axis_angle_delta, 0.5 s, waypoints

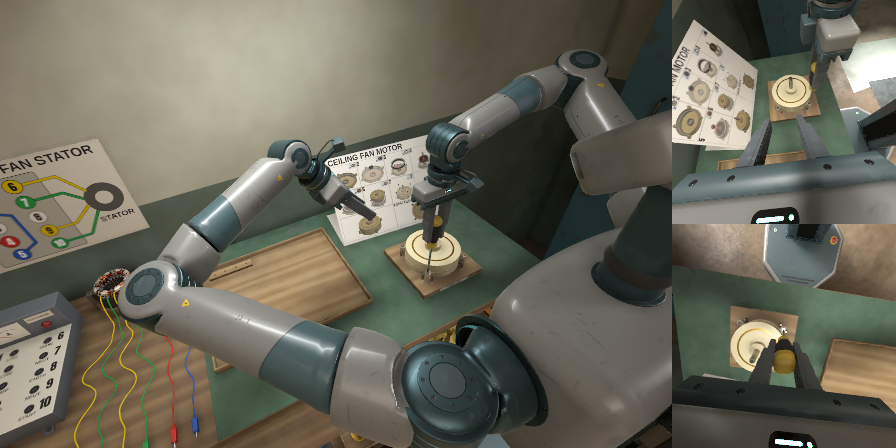R 449 -71 198, 0 1 -100, 0 100 1, 29. L 549 76 277, 0 -65 -76, -100 0 0, 46. Base. Camera -31 391 775, 72 -29 -63, -43 -90 -8

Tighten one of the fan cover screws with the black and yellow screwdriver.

right position: -0.1 0.0 0.0; rotation: 0.00 0.00 1.00 64.0; gripper: 0.0
left position: 0.0 0.0 0.0
